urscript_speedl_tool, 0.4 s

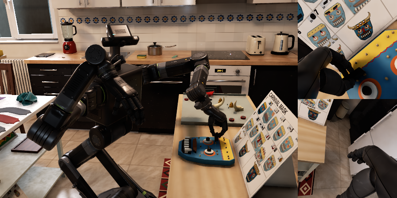R -80 360 827, 0 100 0, 82 0 -57, 96, tips 15 -12 123, 21 106 124, 4 106 125, -13 107 122, -28 104 102. L 301 588 1111, -1 100 0, -97 -1 25, 9, tips 15 -36 124, 24 -60 125, 6 -59 125, -10 -42 56, -22 -42 51. Base. Camera 651, -1 34 94, 100 3 0

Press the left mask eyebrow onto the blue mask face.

speedl(in_tool([0.000, 0.000, 0.000, 0.00, 0.00, 0.00]), a=5) # right
rq_move(0) # right
set_thumb([0.000, 0.000, 0.000]) # right
set_index([0.000, 0.000, 0.000]) # right
set_middle([0.000, 0.000, 0.000]) # right
set_ring([0.000, 0.000, 0.000]) # right
set_little([0.000, 0.000, 0.000]) # right
speedl(in_tool([0.011, 0.001, 0.004, 0.00, 0.00, 0.03]), a=5) # left
rq_move(255) # left
set_thumb([0.000, 0.000, 0.000]) # left
set_index([0.000, 0.000, 0.000]) # left
set_middle([0.000, 0.000, 0.000]) # left
set_ring([0.000, 0.000, 0.000]) # left
set_little([0.000, 0.000, 0.000]) # left
set_base([0.000, 0.000, 0.000])
